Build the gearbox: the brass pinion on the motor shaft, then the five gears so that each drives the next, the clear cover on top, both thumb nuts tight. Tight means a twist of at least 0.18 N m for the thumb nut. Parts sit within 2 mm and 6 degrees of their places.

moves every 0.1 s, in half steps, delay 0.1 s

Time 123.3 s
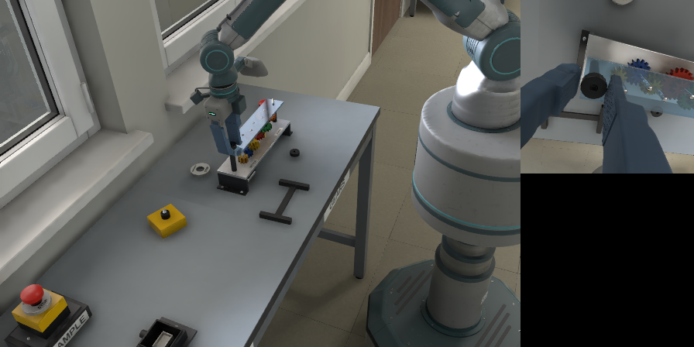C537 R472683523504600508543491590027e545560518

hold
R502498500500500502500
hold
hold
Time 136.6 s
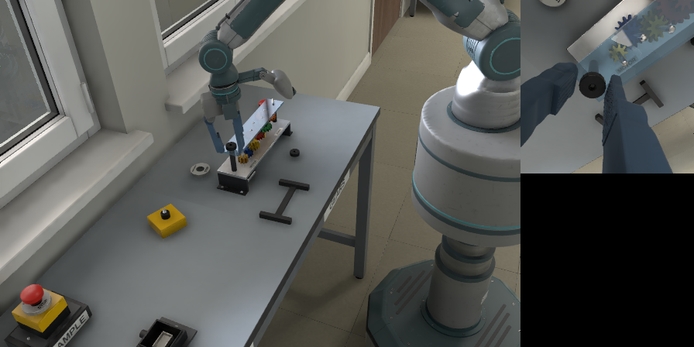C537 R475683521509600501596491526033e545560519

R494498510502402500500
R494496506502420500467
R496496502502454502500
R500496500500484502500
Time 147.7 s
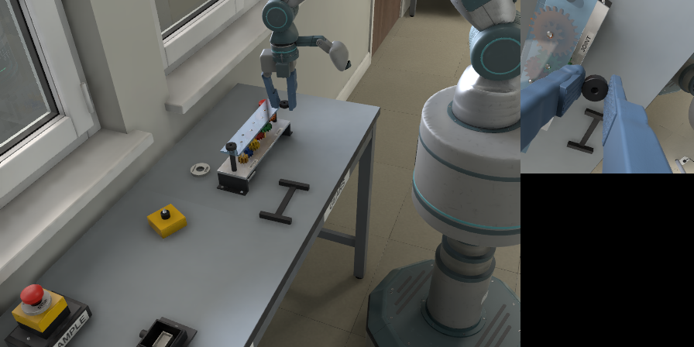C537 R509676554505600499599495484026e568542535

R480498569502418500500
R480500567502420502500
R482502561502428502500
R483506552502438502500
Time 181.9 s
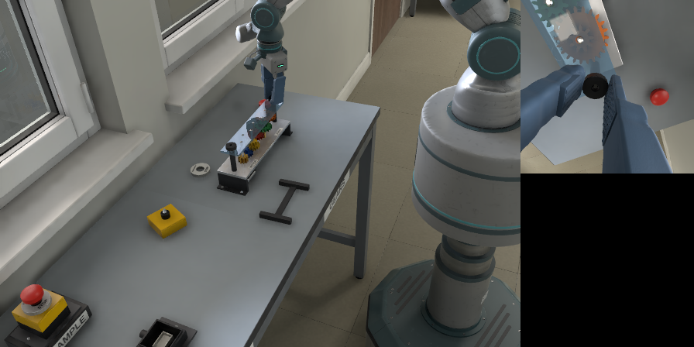C537 R497683577497600508458492590026e560550546

R508498502500542500500
R506498502500534500500
hold
hold
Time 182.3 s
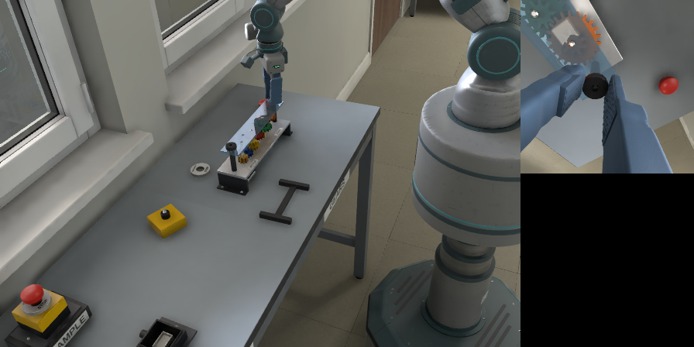C537 R498683578498600508476492597025e560551546

hold
R504498502500518500500
R506498502500534500500
R508498502500542500500
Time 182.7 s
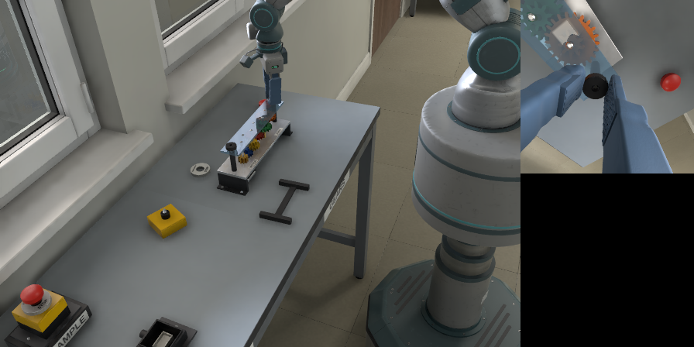C537 R498683578499600508484492598025e560551546

R508498500500540502500
R504498500500526502500
R504498500500512500500
hold
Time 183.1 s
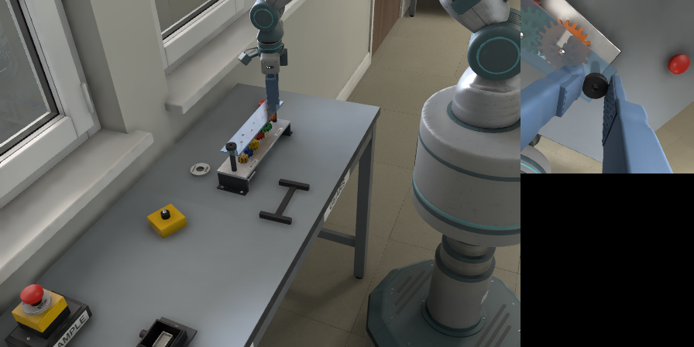C537 R499683578500600508505492600026e560551546

hold
R502498500500500500510
R502498500500500500508
hold
hold
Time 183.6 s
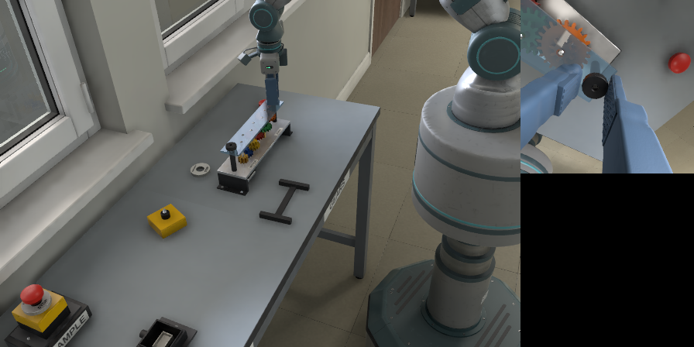C537 R499683578501600508506492599035e560551546

hold
R502498502
R502498502500490500500
R496498502500452500500
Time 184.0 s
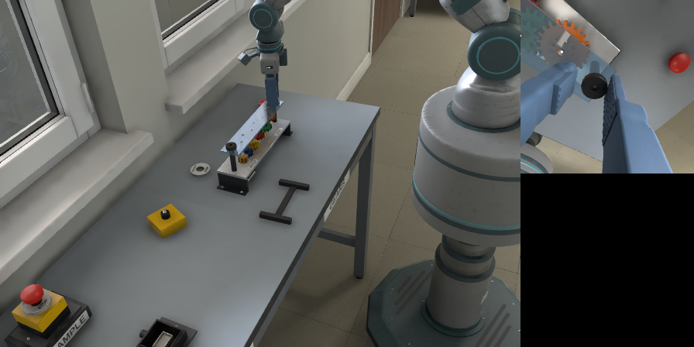C537 R499683578501600508506492599034e560551546

R490498500500414500500
R488496498500394502500
R490496494500392502496
R494496490500402502500
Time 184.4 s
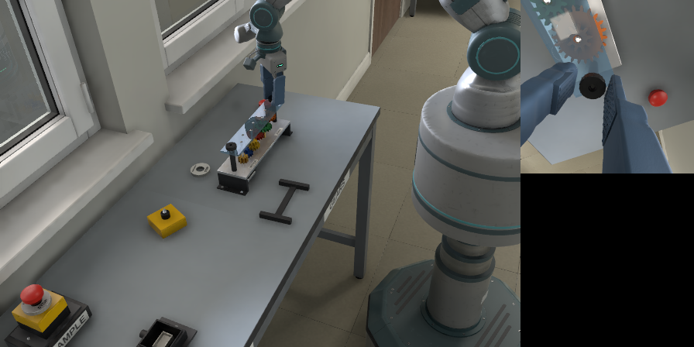C537 R496683578496600507447492585034e560551546

R498498488500420500466
R502498492500454500500
R502496498500482502500
hold
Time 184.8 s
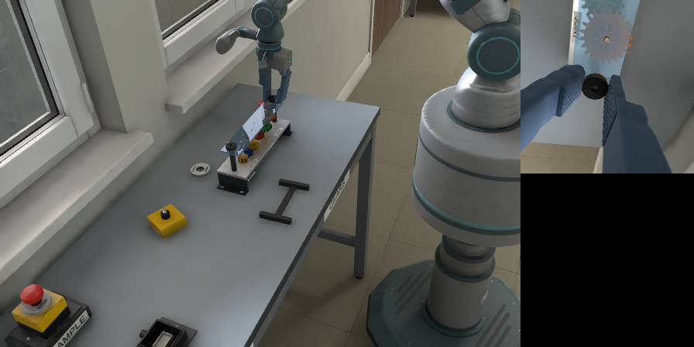C537 R496683576493600505414492551026e561550546

hold
hold
R504498504500522500500
R506498504500542500500
R504498502500534500500
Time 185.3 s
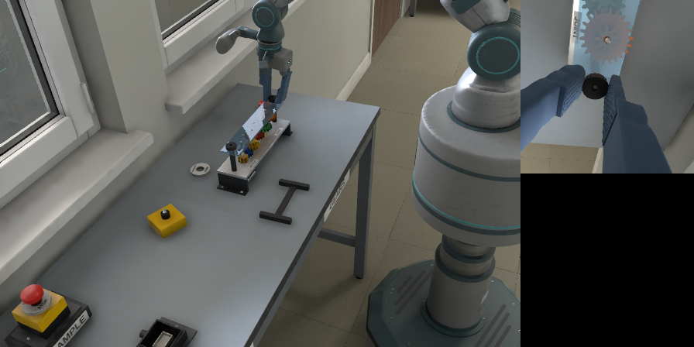C537 R496683576493600505417492555026e561550546

R504498500500514500500
hold
hold
hold
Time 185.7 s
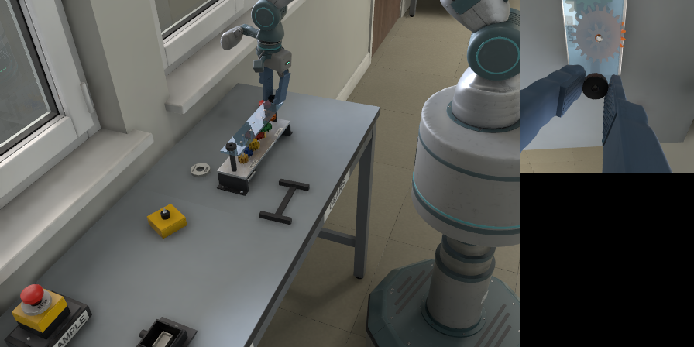C537 R496683577494600506426492567025e561550546

hold
R502500500
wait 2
R504500502500524500500
R506500504500542500500
R506500504500534500500
R504500502
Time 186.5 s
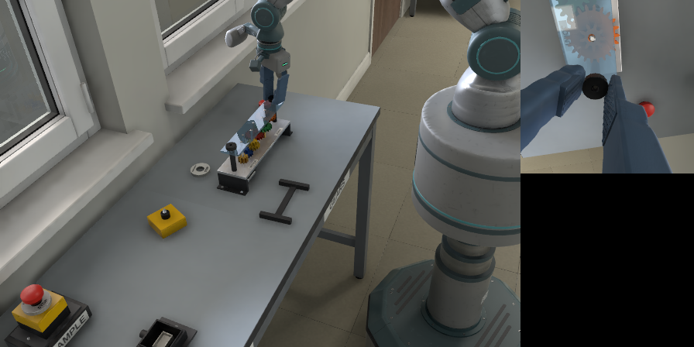C537 R496683577495600506438492578025e560550546

hold
hold
R504500502500524502500
R506500504500542502500
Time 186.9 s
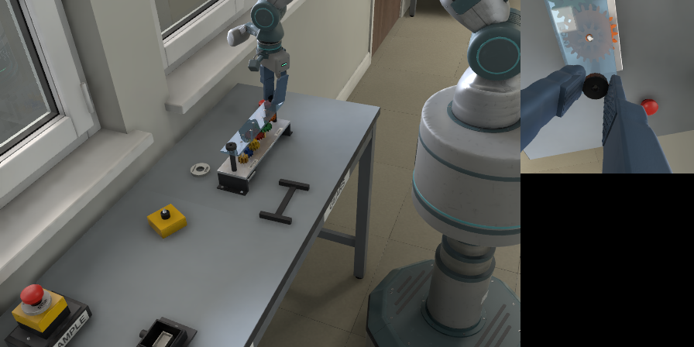C537 R497683577495600507441492580025e560551546

R506500502500536500500
hold
hold
hold
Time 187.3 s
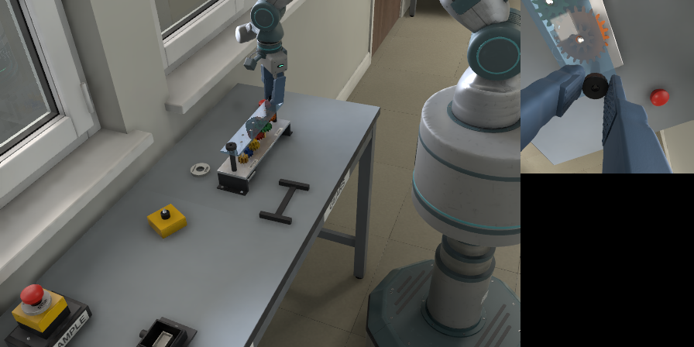C537 R497683577497600507457492590026e560551546

R502500500500502502510
R502498500500502502508
hold
hold
hold
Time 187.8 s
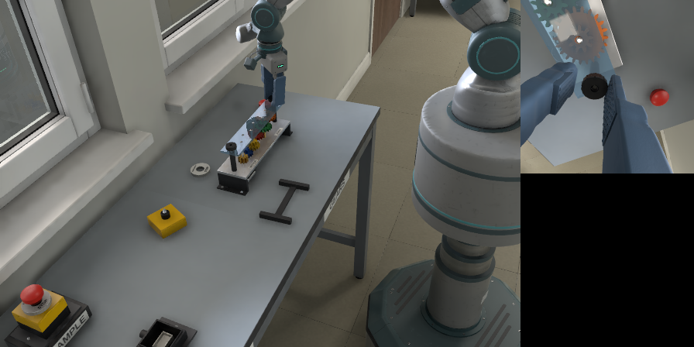C537 R497684578496600508458492590034e560550546

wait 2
R502496502
hold
R502494504
R502484502
R500470502
R500454500
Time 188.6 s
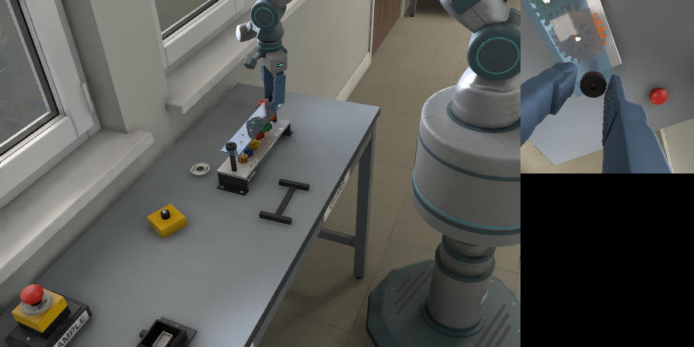C537 R497682578496600507458492590034e561550546

R502442500
R504436500
R502434500
R502440502
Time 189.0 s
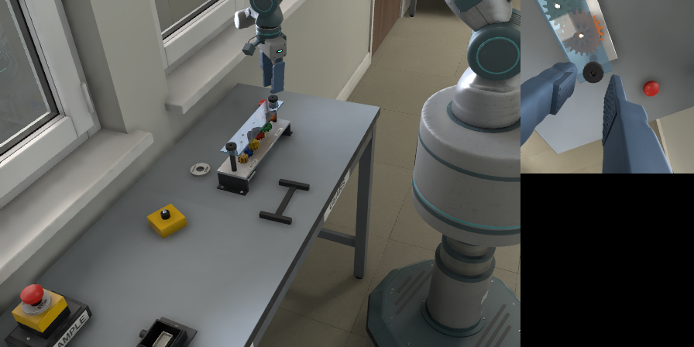C537 R497674578496600508458491590034e566545544

R502446500
R504458500
R502468500
R502480500
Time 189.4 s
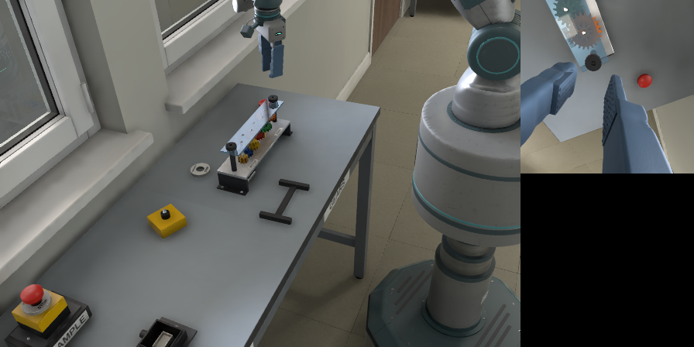C537 R497662578496600508458491590034e571542541

hold
hold
hold
hold
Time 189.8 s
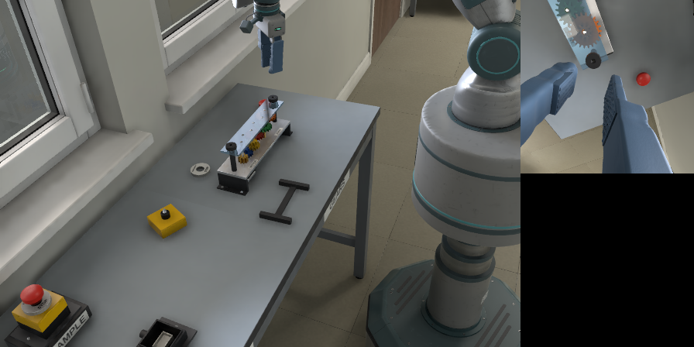C537 R497659578496600507458492590034e572541541

hold
hold
hold
hold
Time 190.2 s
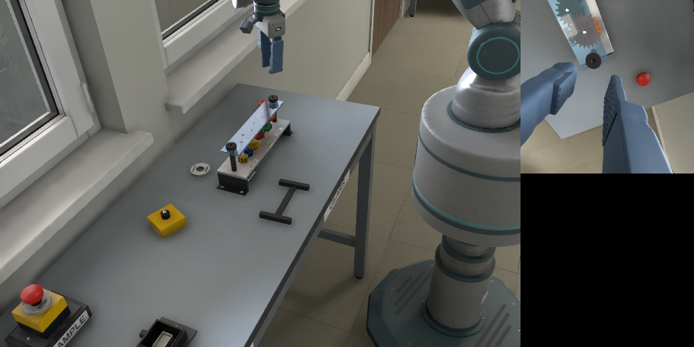C537 R497659578496600508458492590034e572541541

hold
hold
hold
hold
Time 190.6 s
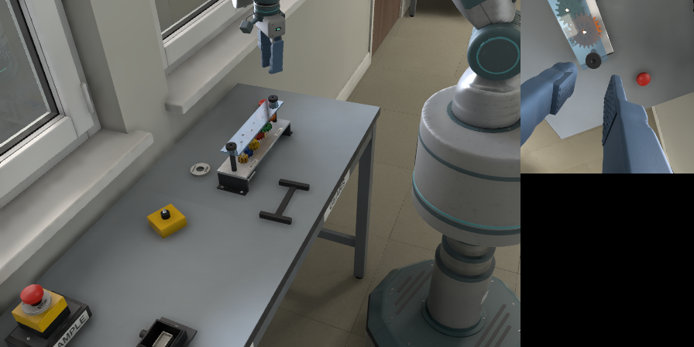C537 R497659578496600507458492590034e572541541

done
